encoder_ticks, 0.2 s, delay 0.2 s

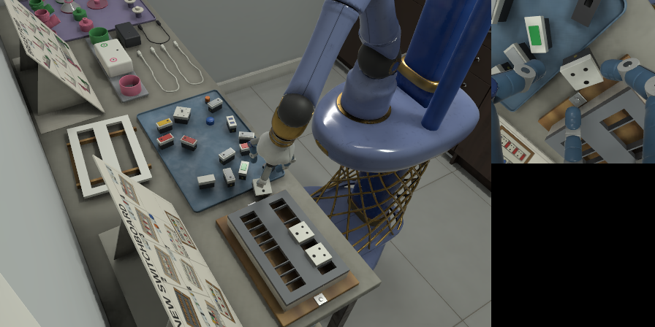R joints -11 23 11 117 -27 46 -64, 451 80 92, 6 -25 -97, -26 93 -26, 59, tips 0 -38 147, 33 19 147, -32 19 146. Torso joints 523. Base. Camera 891 677 927, -36 -57 -74, -87 49 5
1920,2315,2174,3374,1741,2572,1316,59,0,-38,147,33,19,147,-32,19,146,523,0,0,2048

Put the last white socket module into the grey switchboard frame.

1883,2358,2142,3318,1761,2633,1454,59,0,-38,147,33,19,147,-32,19,146,523,0,0,2048
